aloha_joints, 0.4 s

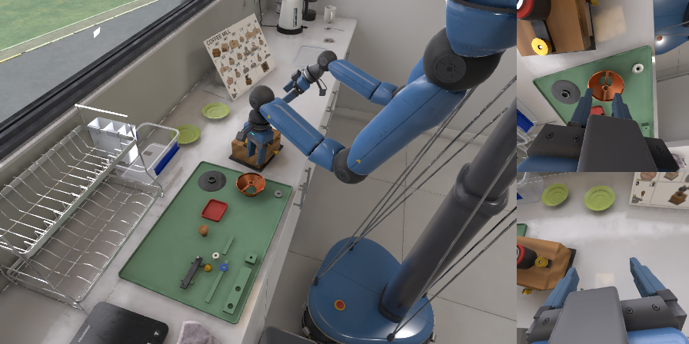R joints 6 8 95 19 -67 -29, 621 -206 1002, 61 24 -75, 36 -93 0, 94. L joints -8 14 96 -5 -108 -100, 522 175 997, 4 7 -100, -96 27 -2, 37. Torso joints 822. Base. Camera 91 845 1737, 37 -59 -71, -84 -54 1
[-0.132, 0.251, 1.676, -0.084, -1.894, -1.743, 0.40, 0.106, 0.143, 1.664, 0.332, -1.166, -0.501, 1.00, 0.822, 0.000, 0.000, 0.000]

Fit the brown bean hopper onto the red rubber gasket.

[-0.009, 0.235, 1.526, 0.006, -1.756, -1.732, 0.40, 0.107, 0.143, 1.663, 0.332, -1.165, -0.501, 1.00, 0.822, 0.000, 0.000, 0.000]
